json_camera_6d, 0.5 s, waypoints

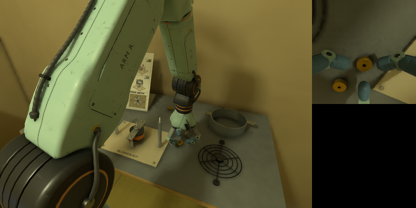R 99 146 710, 0 85 53, -92 -21 33, 40, tips 0 -29 133, 24 14 132, -24 14 133. Base. Camera 526, 0 -85 -53
{"arm": {"position": [0.099, 0.146, 0.710], "rotation": [-0.394, 0.487, -0.779, -0.919, -0.210, 0.333], "gripper": 0.040, "thumb": [0.000, -0.029, 0.133], "index": [0.024, 0.014, 0.132], "middle": [-0.024, 0.014, 0.133]}, "base": [0.000, 0.000, 0.000]}

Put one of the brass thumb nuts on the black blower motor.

{"arm": {"position": [0.098, 0.169, 0.728], "rotation": [-0.394, 0.480, -0.784, -0.919, -0.210, 0.333], "gripper": 0.040, "thumb": [0.000, -0.029, 0.132], "index": [0.024, 0.014, 0.133], "middle": [-0.024, 0.014, 0.133]}, "base": [0.000, 0.000, 0.000]}
